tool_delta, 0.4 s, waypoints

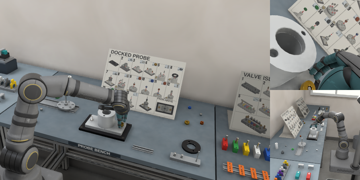R 3 695 939, 1 100 0, 27 0 96, 38, tips 13 13 105, 20 63 105, 6 63 105. Base. Camera 1592, 5 48 87, 100 -9 0

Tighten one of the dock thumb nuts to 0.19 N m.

R512520500500500500489t500503500i500500500m500501499 B500500500
